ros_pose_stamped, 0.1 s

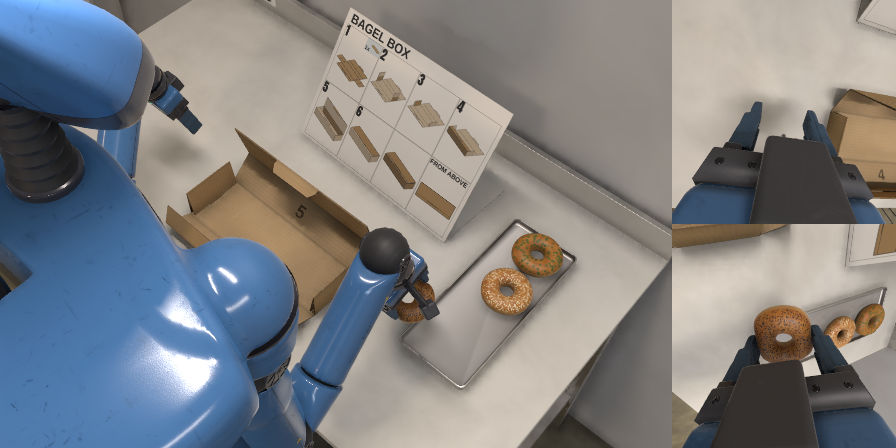R 468 -178 120, 33 0 -94, 94 -1 33, 73. L 493 438 108, 38 -7 -92, -3 -100 6, 60. Base. Camera -171 -586 1356, 44 39 -81, 67 -74 0
right_pose: {position: {x: 0.4681, y: -0.1779, z: 0.1204}, orientation: {x: 0.701, y: 0.694, z: 0.119, w: 0.118}}
right_gripper: {position: 0.0734}
left_pose: {position: {x: 0.4933, y: 0.4380, z: 0.1077}, orientation: {x: 0.981, y: -0.011, z: 0.192, w: 0.034}}
left_gripper: {position: 0.0602}
base: {forward: 0.0000, left: 0.0000, turn_left: 0.000}

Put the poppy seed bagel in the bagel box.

right_pose: {position: {x: 0.4565, y: -0.1522, z: 0.1201}, orientation: {x: 0.701, y: 0.694, z: 0.119, w: 0.118}}
right_gripper: {position: 0.0720}
left_pose: {position: {x: 0.4934, y: 0.4380, z: 0.1076}, orientation: {x: 0.981, y: -0.011, z: 0.192, w: 0.034}}
base: {forward: 0.0000, left: -0.0001, turn_left: 0.000}
